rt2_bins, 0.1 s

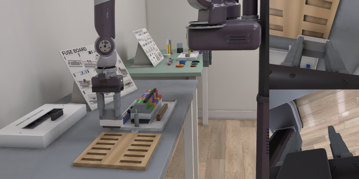R 186 -425 132, 0 0 -100, 0 -100 0, 58. L 349 356 96, 0 0 -100, 99 15 0, 44. Base. Camera -186 1347 427, 40 -89 -22, -92 -39 -6

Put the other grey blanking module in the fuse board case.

0 128 128 128 128 128 128 99 130 119 128 128 128 128 162 128 128 128
